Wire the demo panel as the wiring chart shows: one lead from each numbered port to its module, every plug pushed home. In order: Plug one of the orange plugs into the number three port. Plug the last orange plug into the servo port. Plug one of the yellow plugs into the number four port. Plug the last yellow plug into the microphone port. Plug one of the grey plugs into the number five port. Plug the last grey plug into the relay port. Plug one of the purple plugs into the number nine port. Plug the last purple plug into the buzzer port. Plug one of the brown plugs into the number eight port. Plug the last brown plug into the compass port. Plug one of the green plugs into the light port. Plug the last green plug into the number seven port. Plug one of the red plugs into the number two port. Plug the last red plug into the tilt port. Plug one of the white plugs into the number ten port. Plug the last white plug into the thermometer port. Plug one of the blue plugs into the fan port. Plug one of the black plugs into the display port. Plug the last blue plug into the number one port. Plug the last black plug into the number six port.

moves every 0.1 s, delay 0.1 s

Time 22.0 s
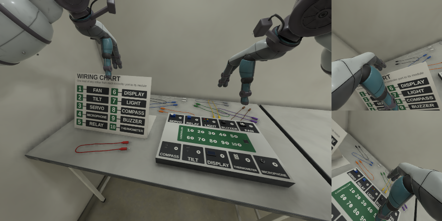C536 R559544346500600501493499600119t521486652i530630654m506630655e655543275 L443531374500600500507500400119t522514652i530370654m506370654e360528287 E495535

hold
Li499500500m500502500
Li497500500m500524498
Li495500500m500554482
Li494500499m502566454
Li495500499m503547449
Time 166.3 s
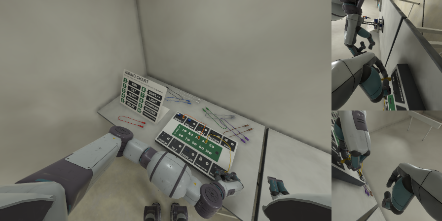C551 R616651265540557572479429568005t524540633i526577636m509554593e670548220 L578667281527561574404509527000t524454633i531429635m509444579e441626307 E500551

L498509502i499518489
L499508502m500500499
L500508502
L501508502
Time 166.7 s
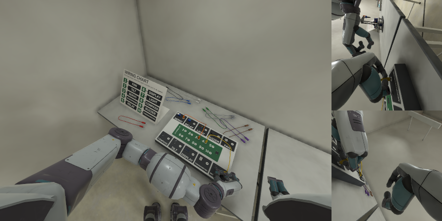C551 R616651265540557572479429568005t524540633i526577636m509554593e671548220 L578669281527561575404510526000t522454632i527429636m509444579e440627306 E500551

L501509501
L501509501
L501507501
hold
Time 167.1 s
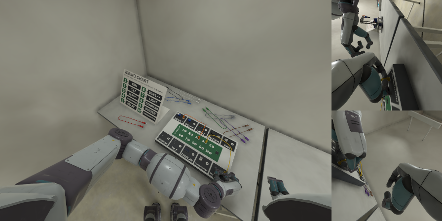C551 R616651265540557572479429568005t524540633i526577636m509554593e670548221 L578670281527561575404510526000t522454632i527429635m509444578e440628305 E500551

hold
L500504501
L500501500e501497503
L500500500e502497503
Le501498502
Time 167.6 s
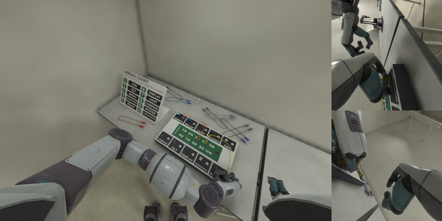C551 R616651265540557572479430568005t524540633i526577636m509554593e670548220 L578670281526561574404509526000t522454632i527429636m509444578e440628306 E500551

L500500500
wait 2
Lt503488494i502512493
Lt501496498i501504498
Lt500501500i500499500
hold
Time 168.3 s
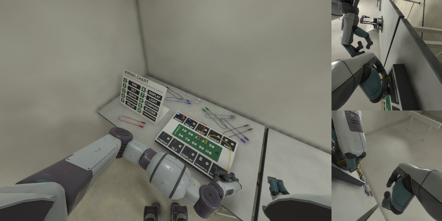C551 R616651265540557572479429568005t524540633i526577636m509554593e670548220 L578670281526561575404509526000t522454632i527429636m509444578e440627306 E500551

Lt500501500i500499500
Lt500501500i500499500
Lt500503500i499497500
Lt500505500i499496499
hold
Lt501502500i500498500m500501506
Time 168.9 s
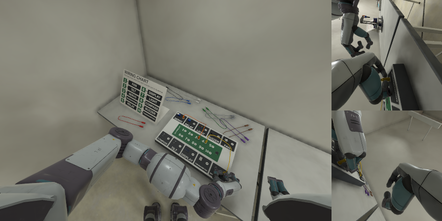C551 R616651265540557572479429568005t524540633i526577636m509554593e670548220 L578670281526561575404509526005t522459633i526424635m509444578e440627306 E500551

R500497500 Lt502500500m500502509
R500483500 Lm500501510
R500468500 Lt501500501m500500507
R499462500e499461486 Lm500500505
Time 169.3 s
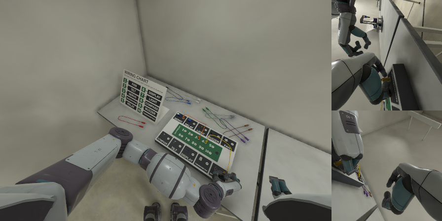C551 R616646265540557572479430568005t524540633i526577636m509554593e670545219 L578670281526561575404509526005t523460633i526423635m509446588e440627306 E500551

R499467500e498465488 L499499498m500500503
R499481500 L498495494m500500502
R500493501 L497490489
R501499500 L496481487
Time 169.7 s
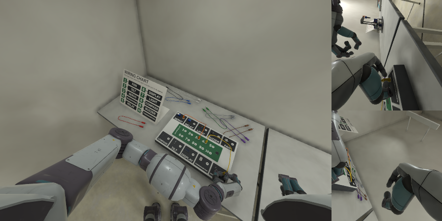C551 R616635265540558571479430568005t524540633i526577636m509554593e670531213 L577668279527561575404509526006t524460633i526423635m509446592e440627306 E500551

L496472486
L497461490499500501500e508491508
L499454495497500501500e512485514
L503450504492500502500e514480519
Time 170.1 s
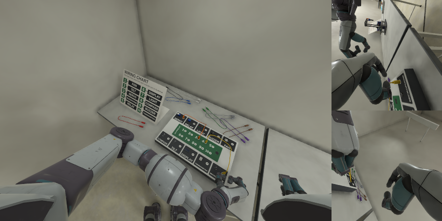C551 R616635265540557572479429568005t524540633i526577636m509554593e670531214 L576656275527562574404509527006t524460633i526423635m509446592e442627307 E500551

L507454510486500504500e514479520
L512460521484499505500e513475522
L517468529483499505500
L521476535483500505500
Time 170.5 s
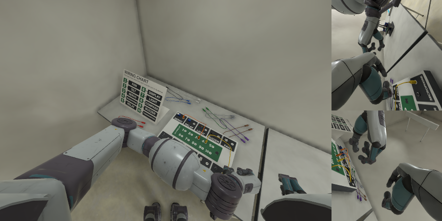C551 R616635265540557572479429568005t524540633i526577636m509554593e670531213 L579639279523576561404509525006t524460633i527423635m509446592e447618315 E500551

L523482539484500504500
L522486538489500502500
L518489532
L511494518498500500500
